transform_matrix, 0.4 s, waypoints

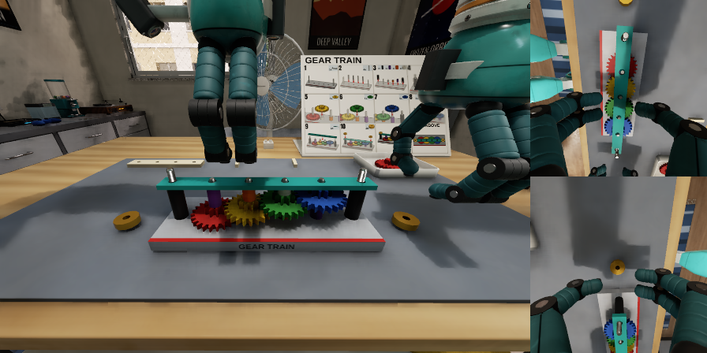R 376 -189 70, 0 0 -100, -100 0 0, 39, tips 0 -29 129, 12 28 130, -12 28 130. L 375 27 109, 0 0 -100, 100 0 0, 39, tips 0 29 129, 12 -28 130, -12 -28 131. Base. Head 0 26. Camera 191 0 171, 90 0 -44, 0 -100 0
right matrix: 0.001 -1.000 0.001 0.376 -1.000 -0.001 0.001 -0.189 -0.001 -0.001 -1.000 0.070; gripper: 0.039; thumb: 0.000 -0.029 0.129; index: 0.012 0.028 0.130; middle: -0.012 0.028 0.130
left matrix: -0.002 1.000 0.000 0.375 1.000 0.002 0.000 0.027 0.000 0.000 -1.000 0.109; gripper: 0.039; thumb: 0.000 0.029 0.129; index: 0.012 -0.028 0.130; middle: -0.012 -0.028 0.131
base: 0.000 0.000 0.000
head: 0.001 0.451

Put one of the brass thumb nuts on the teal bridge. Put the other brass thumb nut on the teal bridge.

right matrix: 0.001 -1.000 0.001 0.376 -1.000 -0.001 0.001 -0.190 -0.001 -0.001 -1.000 0.070; gripper: 0.040
left matrix: 0.006 1.000 0.000 0.376 1.000 -0.006 0.000 0.181 0.000 0.000 -1.000 0.069; thumb: 0.000 0.029 0.130
head: 0.003 0.450
